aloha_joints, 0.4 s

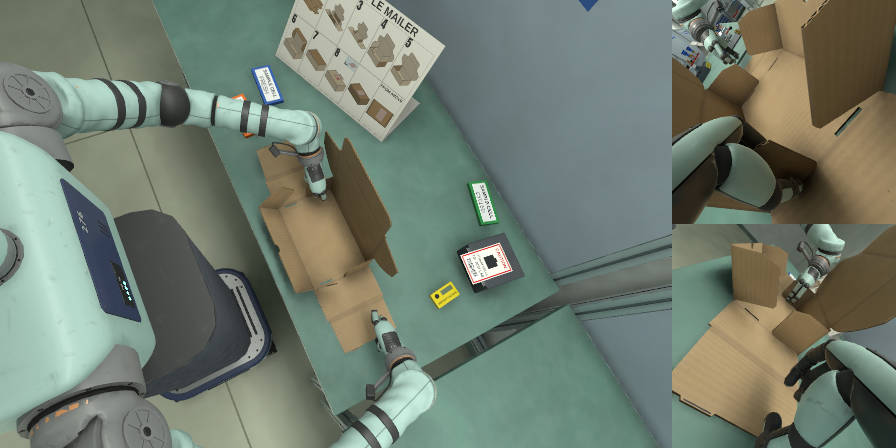R joints 24 43 -26 71 119 -76 -59, 449 -267 33, 5 18 -98, 24 95 19, 19, tips 13 17 91, 14 61 91, 5 37 62. L joints 37 26 -39 67 97 -74 -51, 475 113 14, 9 1 -100, 2 100 1, 0, tips 11 -31 104, 15 -41 105, 3 -43 105. Torso joints 391. Base. Camera 231 -233 971, 25 24 -94, 89 -44 12
[0.648, 0.460, -0.686, 1.166, 1.688, -1.300, -0.897, 0.00, 0.011, -0.031, 0.104, 0.015, -0.041, 0.105, 0.003, -0.043, 0.105, 0.414, 0.754, -0.459, 1.237, 2.072, -1.324, -1.022, 0.24, 0.013, 0.017, 0.091, 0.014, 0.061, 0.091, 0.005, 0.037, 0.062, 0.391, 0.000, 0.000, 0.000]

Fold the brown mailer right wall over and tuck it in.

[0.648, 0.433, -0.681, 1.100, 1.695, -1.286, -0.955, 0.00, 0.015, -0.047, 0.098, 0.016, -0.031, 0.101, 0.003, -0.039, 0.103, 0.440, 0.692, -0.457, 1.087, 2.049, -1.317, -1.124, 0.23, 0.014, 0.018, 0.091, 0.014, 0.061, 0.091, 0.005, 0.037, 0.063, 0.390, 0.000, 0.000, 0.000]
